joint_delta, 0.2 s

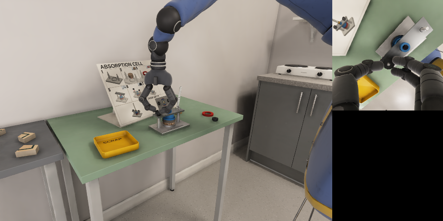R joints 130 5 -129 106 -46 29 -21, 700 83 86, 0 0 -100, -87 -50 0, 18, tips 0 -20 158, 15 20 160, -15 19 160. Torso joints 546. Base. Camera 169 646 359, 62 -71 -33, -75 -66 1

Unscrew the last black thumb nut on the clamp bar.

R524483465504551513253485t500520487i500480489m500482489 B500500500
